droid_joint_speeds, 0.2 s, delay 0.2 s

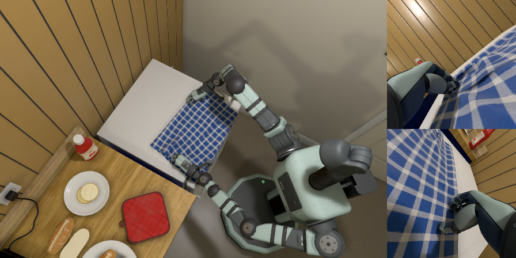R joints 129 48 -67 88 -66 0 -51, 322 -609 14, 4 -6 -100, 100 6 3, 46, tips 12 11 104, 18 69 105, 3 70 105, -11 70 102. L joints 60 -20 84 49 -12 15 -102, 508 -344 15, 30 -62 -72, -54 51 -67, 0, tips 10 -41 103, 16 -39 104, 2 -40 106, -10 -36 101. Torso joints 706. Camera 609 90 1417, -15 -36 -92, -96 28 5

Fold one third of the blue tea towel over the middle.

[-0.04, 0.06, 0.09, -0.25, 0.01, -0.11, 0.04, 0.40, 0.000, -0.005, -0.001, 0.000, 0.000, 0.000, 0.000, 0.000, 0.000, 0.000, 0.000, 0.000, 0.00, 0.00, 0.00, -0.01, 0.00, -0.01, 0.01, 1.00, 0.000, 0.000, 0.000, 0.000, 0.000, 0.000, 0.000, 0.000, 0.000, 0.000, 0.000, 0.000, 0.000]
